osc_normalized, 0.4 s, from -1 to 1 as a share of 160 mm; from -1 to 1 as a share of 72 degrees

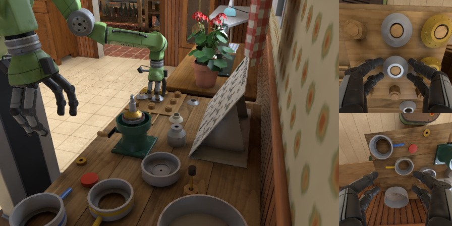R 475 -267 272, 18 1 -98, -6 100 0, 72, tips 18 -44 147, 18 44 147, -18 44 147, -18 -44 147. L 381 397 23, 0 0 -100, -15 99 0, 51, tips 19 34 146, 18 -34 147, -18 -34 146, -18 34 147. Base. Camera 924 -623 574, -37 79 -48, 90 43 1

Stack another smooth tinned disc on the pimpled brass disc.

[0.000, 0.000, 0.000, 0.000, 0.000, 0.000, -0.14, 0.000, 0.000, 0.000, 0.000, 0.000, 0.000, 0.000, 0.000, 0.000, 0.000, 0.000, 0.000, 0.000, 0.000, 0.000, 0.000, 0.000, 0.000, 0.38, 0.000, -0.034, 0.001, 0.000, 0.040, -0.005, 0.000, 0.039, -0.006, 0.000, -0.041, -0.006, 0.000, 0.000, 0.000]
